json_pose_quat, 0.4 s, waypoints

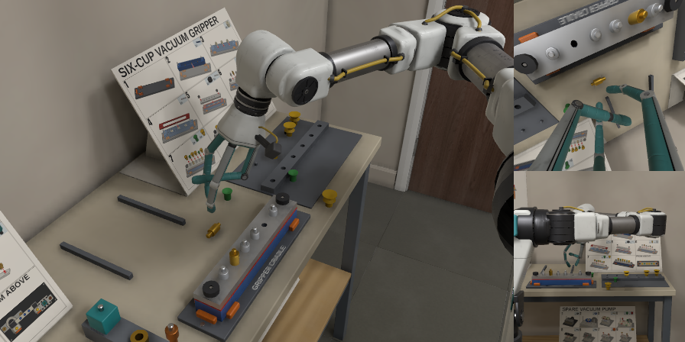R 566 -211 67, 26 21 -94, 75 58 33, 53, tips 0 53 154, 19 11 200, -19 11 200. Base. Camera 149 382 659, 39 -71 -59, -88 -47 -2
{"arm": {"position": [0.566, -0.211, 0.067], "rotation": [0.071, 0.434, 0.885, 0.154], "gripper": 0.053, "thumb": [0.000, 0.053, 0.154], "index": [0.019, 0.011, 0.200], "middle": [-0.019, 0.011, 0.200]}, "base": [0.000, 0.000, 0.000]}

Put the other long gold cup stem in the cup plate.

{"arm": {"position": [0.567, -0.219, 0.048], "rotation": [0.046, 0.158, 0.937, 0.309], "thumb": [0.000, 0.053, 0.155], "index": [0.020, 0.012, 0.200], "middle": [-0.020, 0.011, 0.200]}}
